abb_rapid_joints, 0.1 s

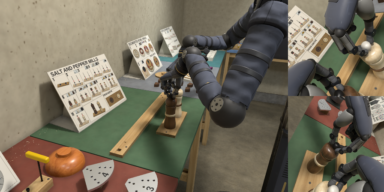R joints 37 36 -62 113 57 -61 -13, 404 -29 178, -1 0 -100, 26 97 -1, 12, tips 14 35 124, 24 61 125, 6 61 125, -10 40 63, -21 39 57. L joints 13 35 -46 128 16 -76 31, 398 91 177, 0 1 -100, -89 46 0, 10, tips 16 -34 124, 24 -60 125, 6 -59 125, -10 -41 63, -21 -39 57. Torso joints 884. Base. Camera 119 1014 579, 38 -84 -39, -91 -41 2
T_ROB_R: MoveAbsJ [36.6,35.8,-62.4,113.1,56.5,-61.4,-12.6], vmax, fine, tool0;
T_ROB_R: g_MoveTo 11.5;
T_ROB_R: Set_thumb [14.0,34.6,124.2];
T_ROB_R: Set_index [23.9,61.4,125.4];
T_ROB_R: Set_middle [6.2,61.0,125.2];
T_ROB_R: Set_ring [-9.9,39.9,63.2];
T_ROB_R: Set_little [-21.1,39.4,57.0];
T_ROB_L: MoveAbsJ [12.8,34.5,-45.7,127.8,15.7,-76.0,30.6], vmax, fine, tool0;
T_ROB_L: g_MoveTo 10.4;
T_ROB_L: Set_thumb [16.2,-34.1,123.8];
T_ROB_L: Set_index [24.5,-60.3,125.3];
T_ROB_L: Set_middle [5.7,-58.8,124.8];
T_ROB_L: Set_ring [-9.7,-40.7,63.3];
T_ROB_L: Set_little [-21.2,-39.4,56.8];
Set_torso [884.5];
Set_base [0.0,0.0,0.0];

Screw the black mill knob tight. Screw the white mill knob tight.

T_ROB_R: MoveAbsJ [25.9,32.0,-56.7,120.6,28.7,-69.5,18.3], vmax, fine, tool0;
T_ROB_R: g_MoveTo 0.0;
T_ROB_R: Set_thumb [17.0,47.6,120.2];
T_ROB_R: Set_index [22.9,54.4,123.4];
T_ROB_R: Set_middle [6.2,54.0,122.2];
T_ROB_R: Set_ring [-9.9,39.9,60.2];
T_ROB_R: Set_little [-20.2,39.4,55.2];
T_ROB_L: MoveAbsJ [22.0,42.9,-49.7,122.9,42.3,-63.2,4.0], vmax, fine, tool0;
T_ROB_L: g_MoveTo 0.0;
T_ROB_L: Set_thumb [16.1,-46.7,119.1];
T_ROB_L: Set_index [22.2,-51.2,123.3];
T_ROB_L: Set_middle [5.6,-54.4,122.9];
T_ROB_L: Set_ring [-9.7,-40.6,60.3];
T_ROB_L: Set_little [-20.2,-39.4,54.9];
